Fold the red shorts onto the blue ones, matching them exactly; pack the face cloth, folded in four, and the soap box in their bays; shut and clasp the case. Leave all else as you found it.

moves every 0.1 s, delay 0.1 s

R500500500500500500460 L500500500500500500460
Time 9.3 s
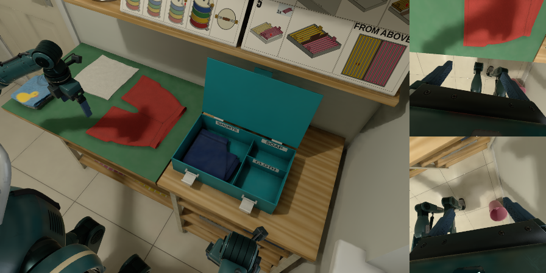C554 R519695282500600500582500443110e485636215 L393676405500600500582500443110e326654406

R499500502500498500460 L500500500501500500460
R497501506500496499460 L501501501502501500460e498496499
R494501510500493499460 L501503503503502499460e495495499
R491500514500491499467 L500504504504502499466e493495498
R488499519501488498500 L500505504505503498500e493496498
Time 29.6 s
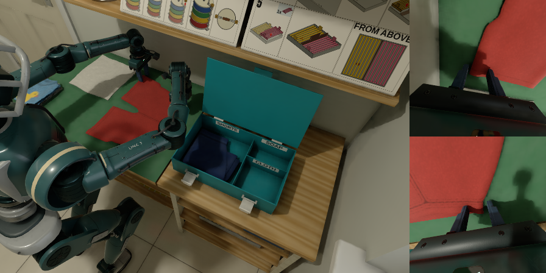C554 R477729451500600500544499590042e477672376 L429728499500600500456500410042e366669458

R500504500 L500504500
R500504500 L500503500
R500504500 L500503500
L500504500
L500505500
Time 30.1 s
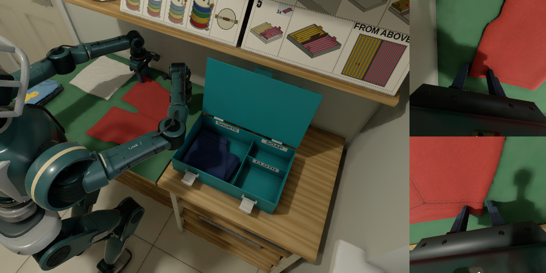C554 R477729451500600500544500590042e476673376 L428729499500600500456500410042e366669458

hold
R500504500
R500505500
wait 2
R500504500500500500497 L501504500500500500497
R500504500500500500496
L501504501500500500497
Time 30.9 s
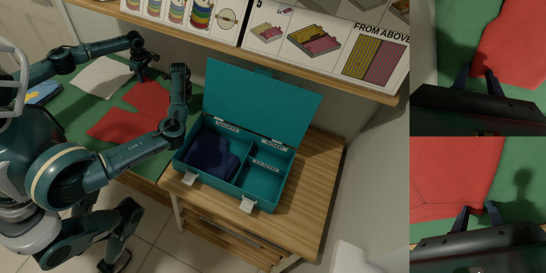C554 R477729451500600500544500590038e476673376 L428730499500600500456500410039e366669457

R500504501500500500497
L501504501501500499497
R501504501501500500497
L501504502500500500497
R501504501500500500497 L501504502500500500500
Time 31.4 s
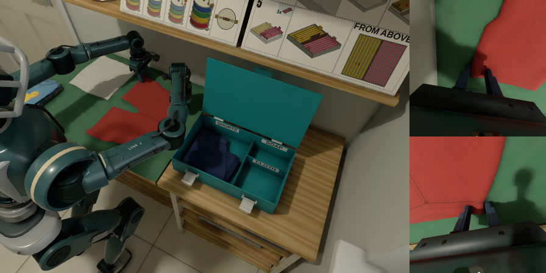C554 R477729451500600500544500590033e477673376 L428730499500600500456500410031e366669457

L500504502501500500497
R501504501500500499497
L500504502500500500497
R501504501501500500497
L500504502501500500497
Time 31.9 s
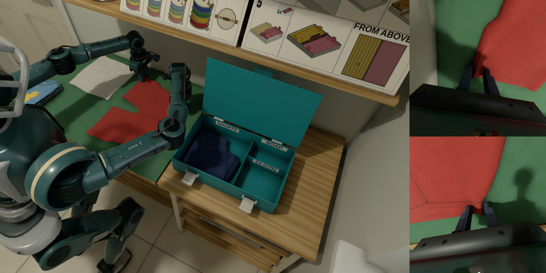C554 R477729451500600500544500590025e476673376 L428730499500600499456499410026e366669458

R500505501500500500497 L500504502501500500500
L500504502500500500497
R501504501500500500497
L501504502501500500497
R501504501501500499497
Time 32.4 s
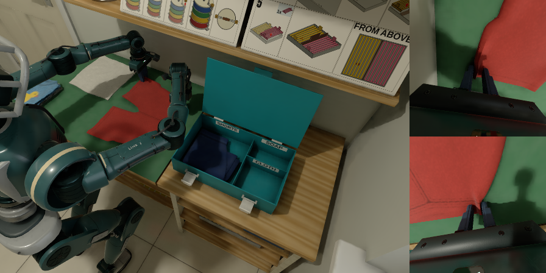C554 R477729451499600500544501590020e476673376 L428730499500600499456499410018e366669457

L500505502501500500497
R501505501500500500497 L500504501
L500504502500500500497
R501504500500500500497
L501504502500500500497
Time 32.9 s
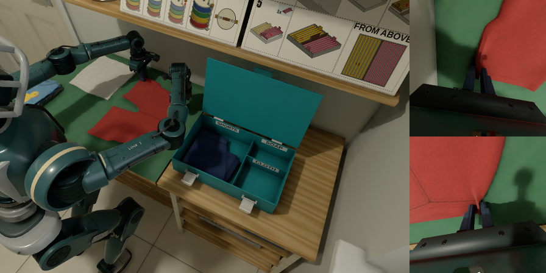C554 R477729451500600500544500590013e476673376 L428730499500600499456499410013e367670457

R501505501500500500497
L500504502501500500497
R500504500500500500497
hold
R500505499
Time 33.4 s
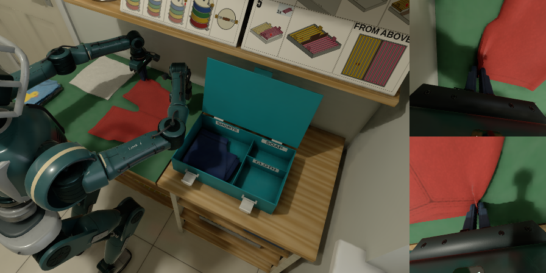C554 R477729451500600501544499590007e476673376 L429729499500600500455500410008e366669458

hold
hold
hold
hold
hold
hold
L500504501
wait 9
R500503499500500499497 L500501501502499499497
R500500498501500499500 L499497501504499498500
R500498497502500499500 L498492500505500497497
R500496497503501498500 L499486500507500497500
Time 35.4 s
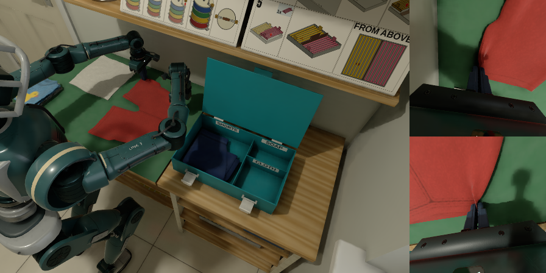C554 R477728451501600502544497590003e478672374 L429728499502600503456504410003e361669461

R500492498504501498500 L498480499509500496500
R499488497505500497497 L497476496511500495500
R497487496505500497500 L495475494511500494500
R497487495505500497500 L495477492511500494500
R498488495505500497500 L494478491510500495500
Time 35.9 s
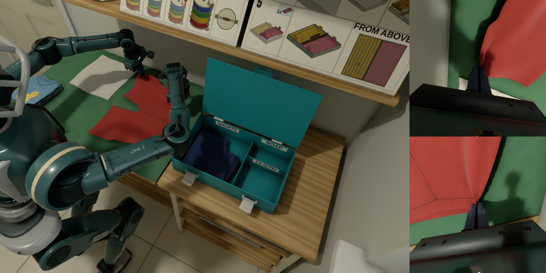C554 R476724449505599509544489589003e481671370 L428719497509598519457521412003e350665467

R497489494505500498500 L494479489510500496500
R496489493505500498500 L493479488509500496500
R496490492506500497500 L492480487507500496500
R495490491506500497500 L492481486506500497500e486488503
R495491491505500498500 L492483484506500497500e489487502
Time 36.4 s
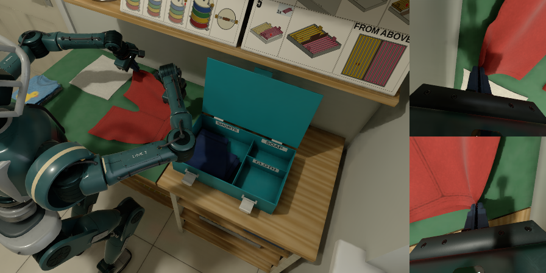C554 R474717446510597521543477587003e486670360 L424706490518592536460540418003e338658471

R495491491505500498500 L491484483506500497500
R494492491505500497500 L491485483506500497500
R494493490505500497500 L491486483506500498500
R495493489504500498500 L490488482505500498500
R494493489503500498500 L490489481
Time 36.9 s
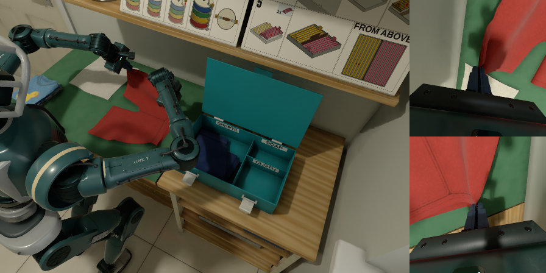C554 R471713440515594530542467584003e489669353 L419698481523586546462551423003e333654471

R494494488503500498500 L490490480
R493495487 L490491480
R493496486502500499500 L489492479
R493496487503500499500 L489493479
R494497488503500499500 L488494478
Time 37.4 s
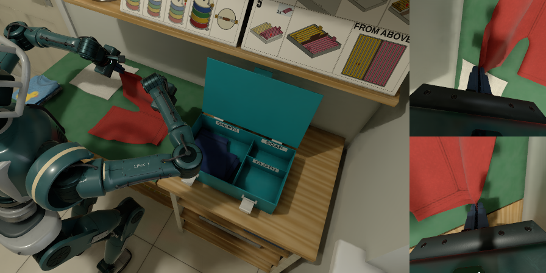C554 R468710434517592534541462583003e490669347 L414693470524585547463553424003e331652471

R494497488502500499500 L488496478
R493498488502500499500 L487498478e499494499
R493499488502500499500 L487499478
R493501487 L488500477498500501500
R493502487 L488502477497500502500
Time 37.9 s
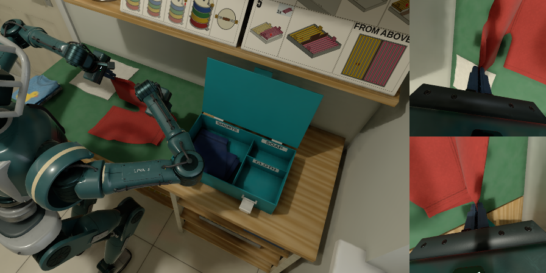C554 R465709428519591538541458581003e491669342 L408691460524585547463553424003e330650471

R492502487e501497493 L489503477
R492502487 L489505478498500501500
R493501487501500499500 L489506478497500501500
R494502487 L488508478497500502500
R494504487 L488510478498500502500e506498499
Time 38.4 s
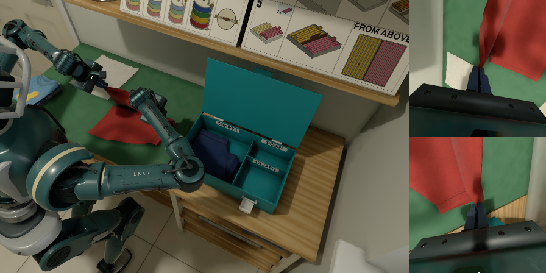C554 R461710420520590539540456581003e492668337 L401694446522588543461548421003e332651471

R493506488 L489511479497500502500e505493498
R493507488501500500500 L489512480e504490498
R494507488 L489514481497500501500e505495498
R494507489 L489515481497500502500
R494508490 L490516482497500502500
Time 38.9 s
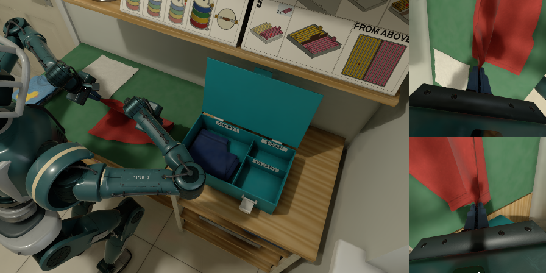C554 R457713414520590540540456580003e492669332 L395700435519590539460543419003e335648470

R495509491 L491517483497500502500
R495510492501500499500 L491518484497500501500
R495511492 L492520485497500501500
R496510493 L494519488497500501500
R497508494 L496517492498500502500
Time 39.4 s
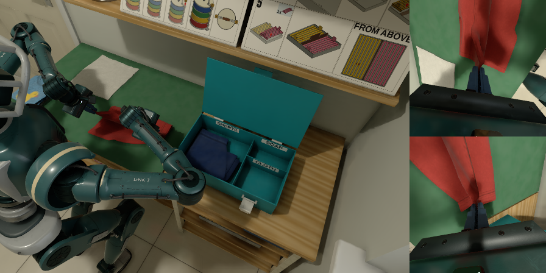C554 R455717409520589540540455580003e492671330 L391709428517592534459539417003e339653470

R498506496501500500500 L497513494
R499504497 L498509495499500501500
L498504497499500500500
R500501500
hold
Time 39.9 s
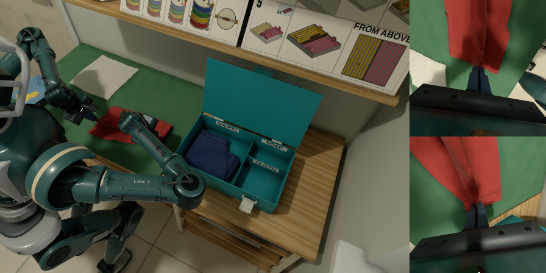C554 R454720407520589541540454579003e492672328 L390715424516593532459536416003e341657470

hold
R500501500 L500502499
R499502500501500499500 L500504499
R499503499503500498500 L499507497
R499504499503499498500 L499508496
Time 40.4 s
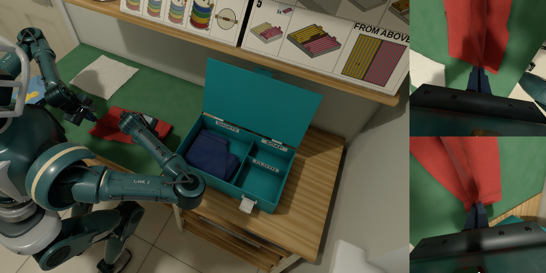C554 R454721407521589541540454579003e492673328 L389716424516593532459536416003e341657470

R499505499504499498500 L498510495501500500500
R499507500504500498500 L498511495
R499507500503500498500 L497513494
R499505500502500499500 L497514495
R499505499 L498513497
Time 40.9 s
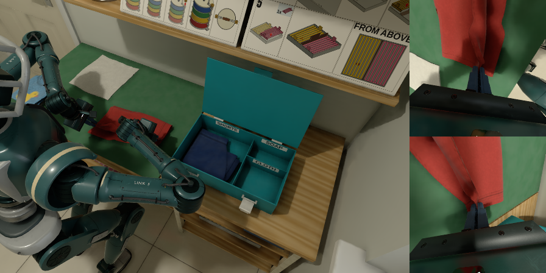C554 R453724407524585547537447576003e491675326 L388722421516593533459537416003e345662469

R500504499 L499510497
R500503500 L499508498
R500502500 L499506499
hold
R500501500
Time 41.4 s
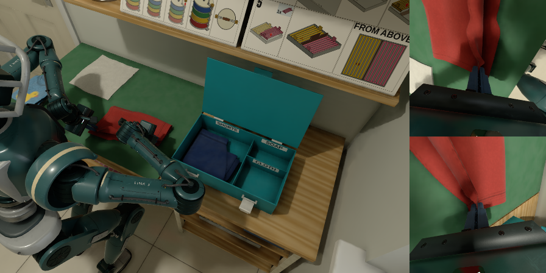C554 R453726407524585548537447576003e491676326 L388726420516593533459537416003e346665469

hold
L500501500
hold
R500500501500500500519 L500500500501500500519
R500499500
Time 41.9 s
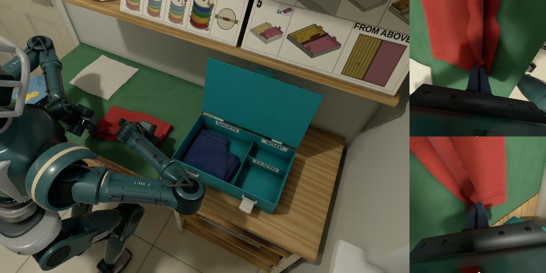C554 R453726407524585548537447576007e491676326 L388727420516593533459537417004e346665468

L500499499501501499500
R501498499501500500500 L500499499501500499500
L500499499502500499500
R500498499501500499500 L500499500503500499500
R499498499501500499500 L499498500503500499500
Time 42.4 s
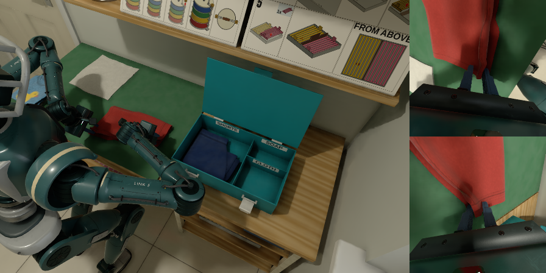C554 R453725407524584548537446576022e491676325 L388726420517592536459540418022e347665468

R499498499 L499498499502500499500
R500498499501500500500 L500498499502500499500
L500499500502500499500
R500499500501500500500 L500499500
R500499500
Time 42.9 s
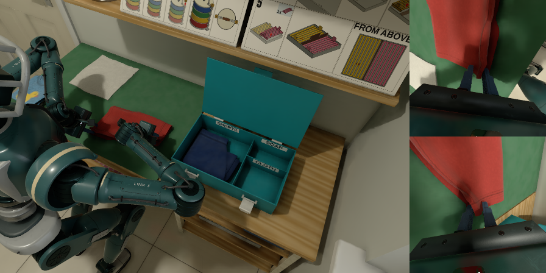C554 R453724406524583550537444575022e491676324 L387725420519590539460544419022e350664467

hold
hold
hold
B491499500
B477497500
B465495500
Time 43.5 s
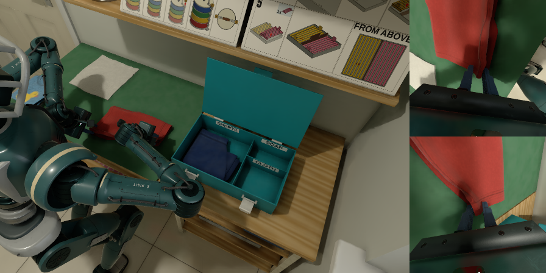C554 R451724403524583550537444575022e489676321 L386726417519590539460543419022e348664464

L499499498 B464495500
B474496499
hold
L501501501500500500500
hold
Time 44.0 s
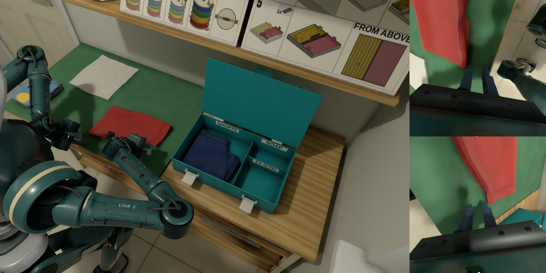C554 R446724393525583550537444574022e484675310 L381725406519590540460544420022e344664454

hold
hold
hold
R499497500500502501540 L501497503499502501540
R498494501500504503540 L503493506499505502540
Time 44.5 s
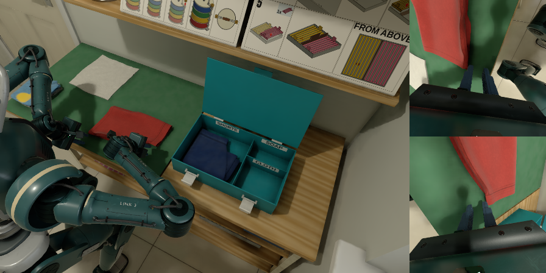C554 R446724393525583550538444574027e485675311 L381725407519590539459543420022e343664454

R497491502499507505537 L505489510498507504540
R496489502499509506500 L505486513498509505540
R494486502499511507500 L506483516497511506540
R494483502499512508500 L507480518497513507535
R494482503498513509500 L509478519496514508500
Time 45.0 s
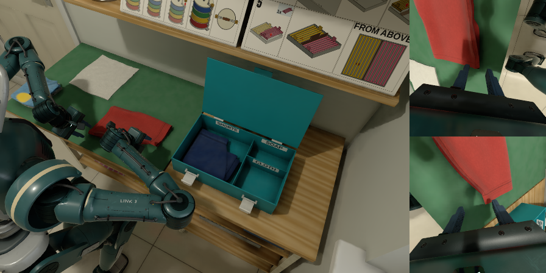C554 R444717394523587544556451567064e485674317 L384717414517593532441535427047e332656457

R493483503498513509500 L509478519496515508500
R492484503499513509500 L510479520496515508500
R492486504499513508500 L511482519497515507500
R491491504499513507500 L514489517497515506500
R489496505500513506500 L516496514497516505500
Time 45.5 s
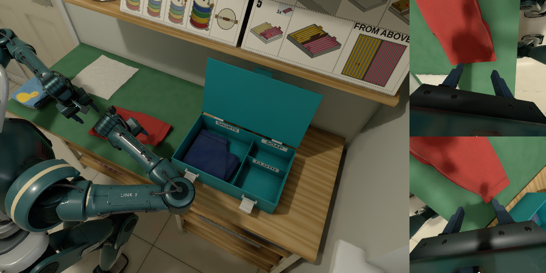C554 R440709396519591537577463551064e485672326 L390707424511597521420521444064e325651458

R488498506500513506500 L517500513497516504500
R487498506500513506500 L517500513497516504500
R487498505500513506500 L517500513497516504500
R488498505500513506500 L518499512497516504500
R488499505500513506500 L517499511497516504500
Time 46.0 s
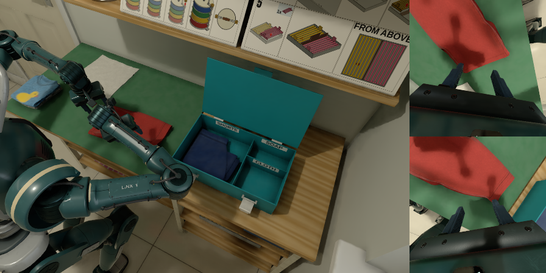C554 R433708398517593533591472531064e482673336 L399707431508599512405511469064e328653458

R487499506500513506500 L516499511497515504500
R487498506500513505500e495498518 L516499512497515504500
R487498506500512505500e495491517 L517499512497516504500
R487499506499513506500e496489515 L517500511497516504500
R487500506500514506500e494493516 L517501510497515503500
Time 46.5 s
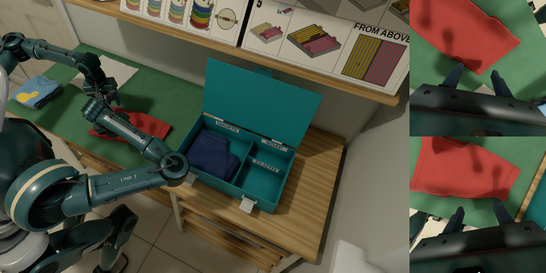C554 R427707401516594529598481511064e480672344 L407706436503600505400503494064e333653457

R486502508500514506500e493493517 L518503508496515502500
R484504510499515506500e493492519 L518506505496514502500
R484505510499516505500e491495520 L518507503496513501500e517503494
R485506510499516505500 L518507503496513501500
R485505510499515505500 L518506504497514501500
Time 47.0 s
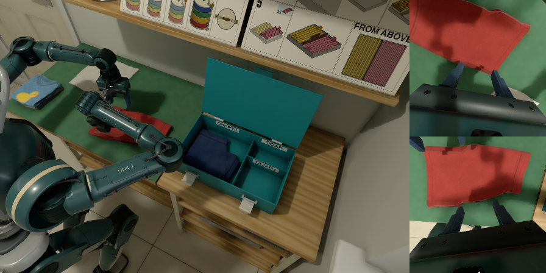C554 R419709406513596523598491483064e476669354 L416709440499600497402500520064e342656454

R485506510499515505500 L517507503497514501500
R486505509500514505500 L515506503497512501500
R488505508500511504500 L513505503497510501500
R492503507500508503500 L510504502498507500500
R494502505500506502500 L507503501498505500500
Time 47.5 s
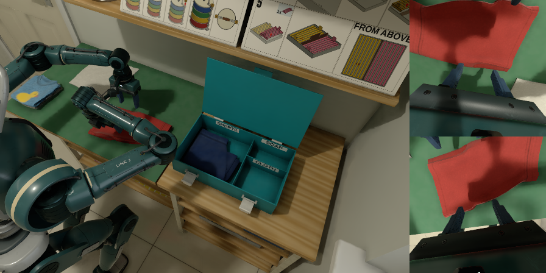C554 R412712411510598519591499458064e470672363 L425712442496600492409500542064e352659450

R497501502 L504502501499503500500
R499501500500501501500
hold
hold
R501502501 L500502499
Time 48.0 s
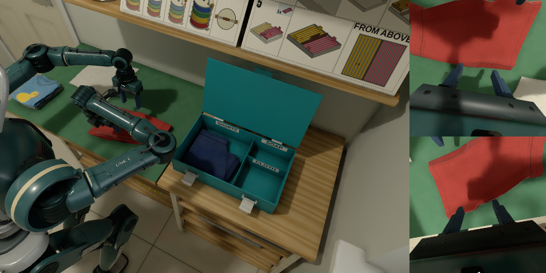C554 R411712411509598519590500456064e469673363 L426713442495599491410500545064e353659449

R502504501 L500504497
R503507501499500500500 L500508495
R504510502 L500510495
R506513503 L500512494499500501500
R506515503499500500500 L500513493
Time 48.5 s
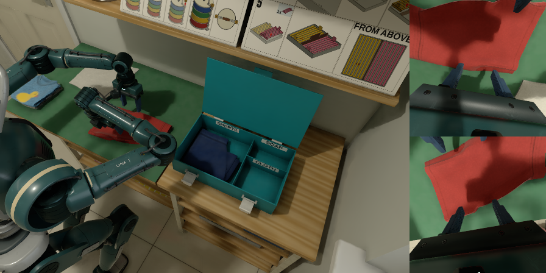C554 R413717412509598518590499456064e470675362 L426717439495599490410500544064e354662449

R505516502 L500515493
R503515502 L500515495
R502514502 L500514496
R501512502 L500513498
R501509501 L500510499
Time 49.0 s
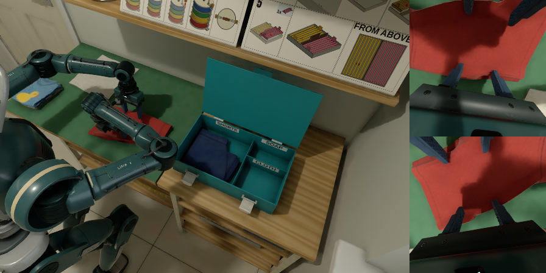C554 R414724413509598517590499456064e470679360 L426724437494599490410500545064e354666449

R500506501 L500506499
L500503499
hold
hold
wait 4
L500500499
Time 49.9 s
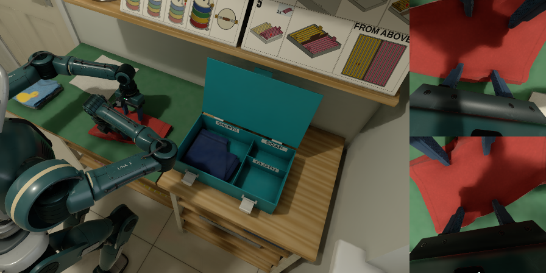C554 R414726414509598517590499456064e470680360 L426726437494599490410500545064e354667449

hold
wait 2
R500501500 L500501500
R500502500 L500503500
R500504500 L500504500
R501504501 L500504500
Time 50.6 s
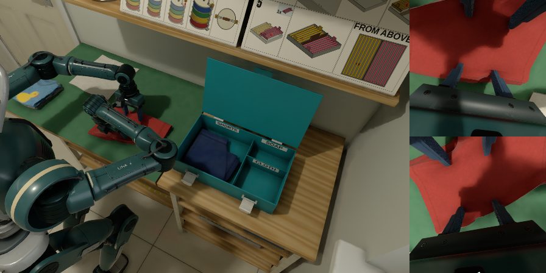C554 R414726414509598517590499456064e470680360 L426727436494599490410500545064e354667449

R501504501 L500504500
R501503501 L500503500
R500503500 L500502500
R500503500 L500502500
R500504501 L500502500
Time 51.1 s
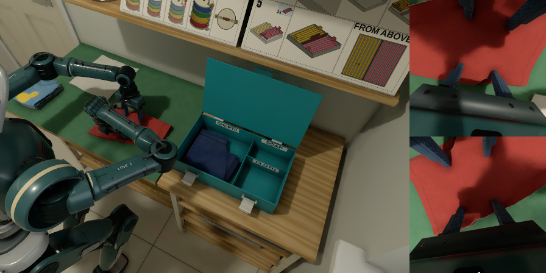C554 R415728414509598517590499456064e470681360 L426728436494599490410499544064e354668448

R501504501 L500503500
L500504500
L500504500
R500504501 L500504500
hold
L500504500
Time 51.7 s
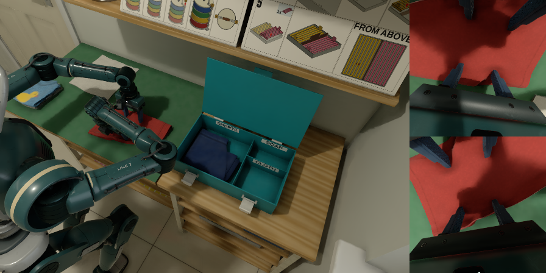C554 R415729414509598517590499456064e470681360 L426729436495599490410500544064e354668448

hold
L500504500499500500500
hold
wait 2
R501503501500500501497 L500504500500500501497
L500504500500500501496
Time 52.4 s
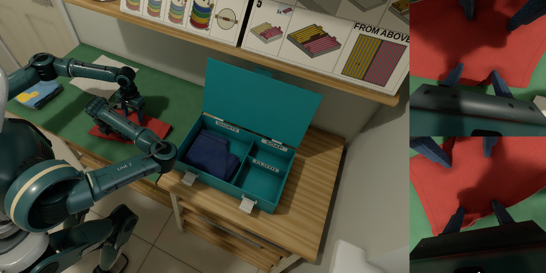C554 R415729414509598517590500456062e470681360 L426729436495599490410500544064e354669448

R501504500500501500497 L500504500500500500508
L500504500500500500497
R500503500500500500497
L500505500499500501497
R501504500499500500497
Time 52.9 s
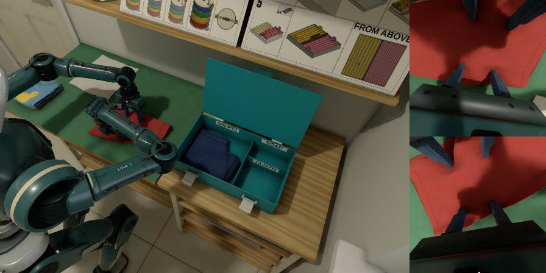C554 R415729414509598517590500456056e470681360 L426729436495599490410500544056e354669448

L499504500500500500497
R500504500500500500497
L499504500500500500497
R501504500500500500497
L500504500499500501497
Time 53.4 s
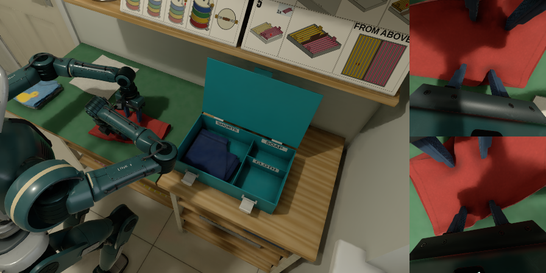C554 R415729414509598517590500456049e470681360 L426729436495599490410500544051e354669448

R500503500499500500497
L500505500500500500497
R500504500500500500497
R501504500 L499504500500500500497
R501504500500500500497
